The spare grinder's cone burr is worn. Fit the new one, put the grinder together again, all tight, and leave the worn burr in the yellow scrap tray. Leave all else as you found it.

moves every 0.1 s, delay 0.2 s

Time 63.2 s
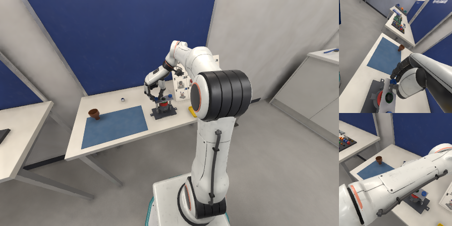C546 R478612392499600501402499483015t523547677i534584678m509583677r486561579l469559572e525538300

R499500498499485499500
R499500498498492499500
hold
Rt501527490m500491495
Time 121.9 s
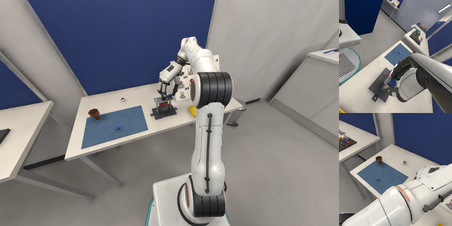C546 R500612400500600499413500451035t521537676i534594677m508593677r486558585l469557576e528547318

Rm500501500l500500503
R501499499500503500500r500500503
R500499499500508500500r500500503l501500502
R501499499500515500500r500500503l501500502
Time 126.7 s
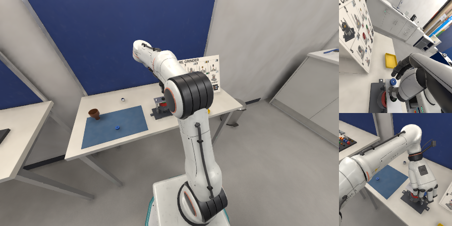C546 R500612401501600502599499483036t522538676i534595677m509595678r486557594l470556585e511543307

hold
hold
hold
Rt500502500i500499500m500498500
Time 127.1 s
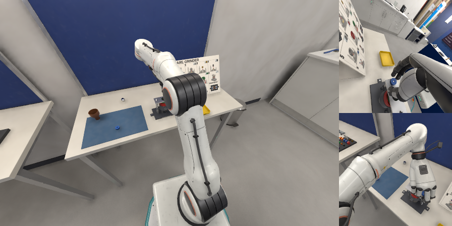C546 R499615402502600501594499465036t522538676i534595677m509595678r486557594l470556585e508550314

Rt500505500i500497500m500496500
Rm500496500
Rt500504500i500497500m500496500
Rt500504500i500497500m500496500
Ri500497500m500496500
Rt499504500i500497500m500496500
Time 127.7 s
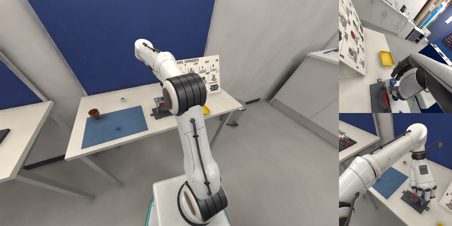C546 R500612401501600500594499465027t522543676i534591677m509591678r486557594l470556585e509547313

Rt499504500i500497500m500496500
R501499499500499501500t500499500i500496500m500495500
R501499499500495501500t500504499i499499500m500498499
R501499499500489500500t501515495i499495498m500494497r500500496l500500497
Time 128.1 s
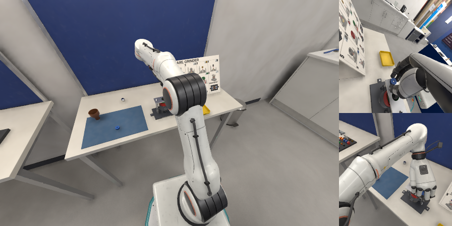C546 R500612401501600500594499465019t521546677i534588678m509586678r486557594l470556585e509547313

R500499499500481500500t502525492i498491497m499491495l501500496
R500499499500475500500i498490497r500500496
R501498499501474500500t501519494i499491497r500500496l501501496
R501498499501474500500t501521493i498489496m500491496r500500496
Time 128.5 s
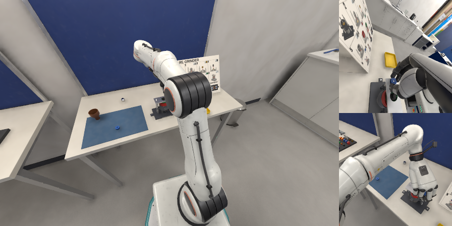C546 R500612401501600500599499486015t522549676i533587678m508584677r486557590l470556581e510544308

R501498499501473500500t502523492i498488496m500490496r500501496l500501497
R501498500501473500500r500501496l500501497
R501498500501473500500r500501496l500501497
R501498500501473500500r499501496l500501497
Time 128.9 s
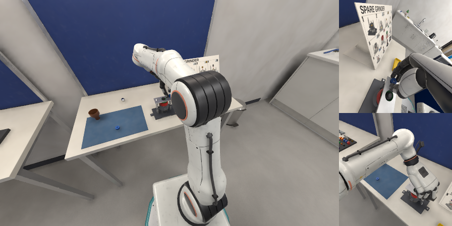C546 R500613401501600500598499522015t522549676i533587677m508584677r486557586l470557578e515538297

R501498500501474501500
R501498501501474501500r499502498l500501498
R500498501501473501500
R500498501501473501500
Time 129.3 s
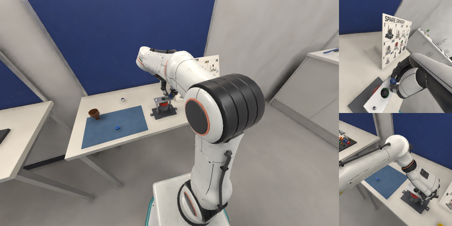C546 R500612400501600500578500563015t522549676i533587677m508584677r486559581l470558574e521534285

R500498501502474501500t502524492r500502498
R500498500502474501500
R500498500501474501500
R499499501501475501500
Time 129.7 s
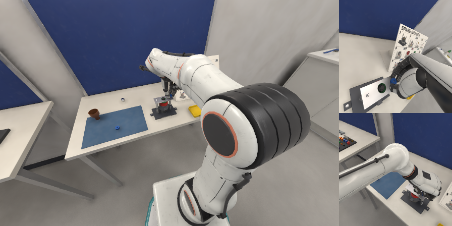C546 R500612400501600500547500588015t521549676i533586677m508584677r486561580l469559573e526532275

R499498501501476501500
R499498500501479501500
R499499500501481501500
R498499500500482501500
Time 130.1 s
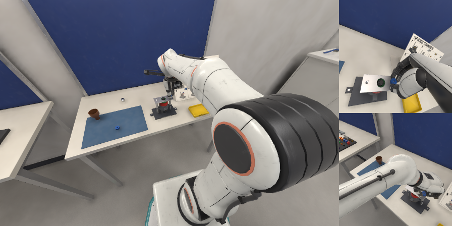C546 R500612400501600500511500599015t520549676i533586677m508584677r486561579l469559573e529532269

R498499500500483501500
R499499500500483501500
R499499500500484501500
R498499500500484501500
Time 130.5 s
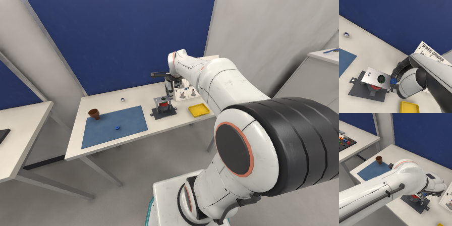C546 R500612400501600500487500599015t520549676i533586677m508584677r486561579l469559573e529532268

R498499500500484501500
R498498500499483501500
R498498500499482501500
R498499500499481502500
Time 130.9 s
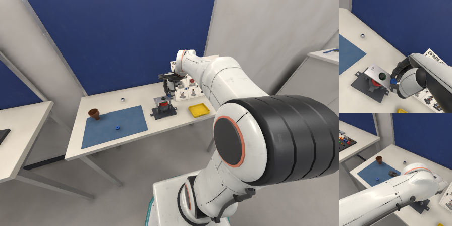C546 R500612400501600501460499592015t520549676i533586677m508584677r486561579l469559573e529532270

R498499500499480502500
R498499500499479501500
R498499499499477501500
R498499499499476501500
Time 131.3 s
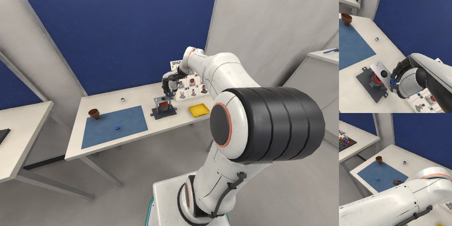C546 R500612400500600501435500576015t520548676i533586677m508583677r486561579l469559573e529532275

R497499499499475501500
R497499499498474501500
R497499499498473501500
R497499499498473501500
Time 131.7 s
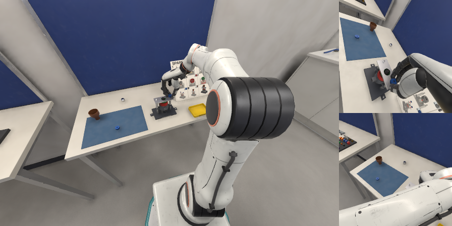C546 R500612400501600502412500547014t521548676i533586677m508583677r486561579l469559573e530534284

R497499499498473501500
R497499498498473501500
R497499498498473501500
R497499498497473500500
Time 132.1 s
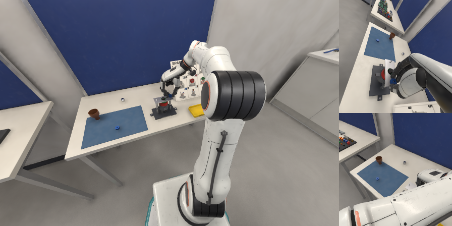C546 R500612400500600502401500513014t521548676i533586677m508583677r486561579l469559573e530537297

R497499497497473500500
R497499497497474500500
R497499497498479500500
R497499497498485500500
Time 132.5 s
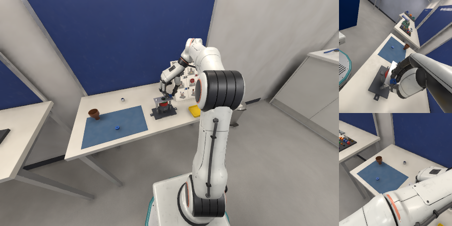C546 R501612400500600502404500473014t521548676i533586677m508582677r486561579l469559573e530543310

R497499497497492499500t502526491m500493497
hold
R497499497498500500500
hold
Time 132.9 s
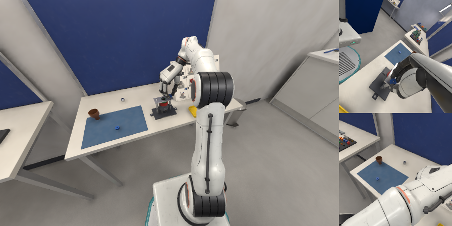C546 R499615402500600501413500450014t521548676i533586677m508582677r486561579l469559573e527550319

Rt501519494i499493498m500495498
Rt500507498i500498499m500498499
Rt500499500i500501500m500501500
R498499497t500499500
Rt500499500i500502500m500502500
Rt500500499i500503500m500503500
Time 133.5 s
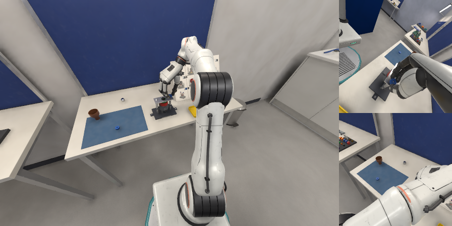C546 R500612400500600500413500451017t521546677i534586677m508583677r486561579l469559573e528548318

Rt500496499i500507500m500507500r500499502l500499502
Rt500493500i500508501m501509501l500498505
Rt500493500i500505501m501508501r500497508l500498504
Rt500497500r500498505l501498508
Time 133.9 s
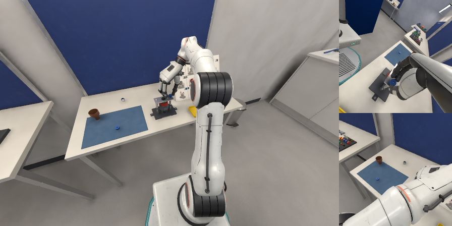C546 R500612400500600500413500451025t521542676i533590677m508587677r486561580l469559573e528548318

Rr500496506
Rr500498505l501499506
R500499498500501500500t500501500
R500498498500506500500r500500503
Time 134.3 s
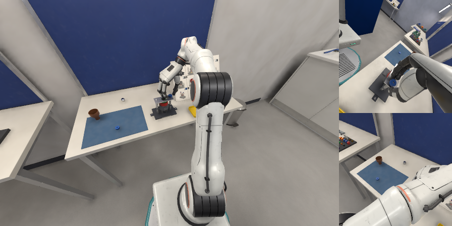C546 R500612400500600499413499451037t521537676i533595678m509595678r486557587l469556581e528548318

R500498499500512500500r500501502
R501499500501519500500r500501502
R501499499501524500500r500501502
R502499499501526500500
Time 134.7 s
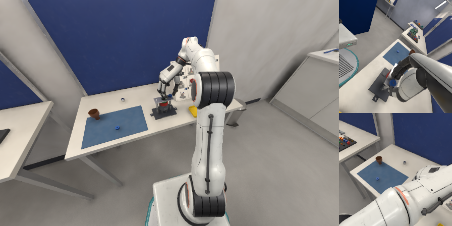C546 R500612400500600499410500456036t521538676i533595678m509595678r486556592l470555584e529546316

R501499499501527501500
R501499499502528501500
R501498498502527500500
R501498498502527500500
